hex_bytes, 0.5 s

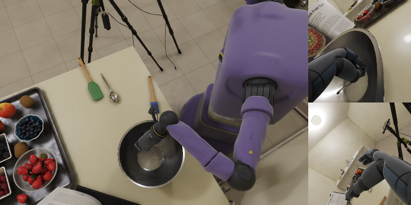R 214 522 689, -53 -4 -84, -84 9 53, 83, tips 17 -11 104, 26 92 107, 7 92 107. L 2 885 191, -3 100 6, 72 -1 69, 0, tips 17 -34 104, 26 -46 106, 7 -46 106. Camera 937, 5 92 39, 100 -5 0

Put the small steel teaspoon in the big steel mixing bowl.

8008007FF8008008000008008008008008008008008008007F77F9898800800800FFF7DF8F187780074886B80079F82D
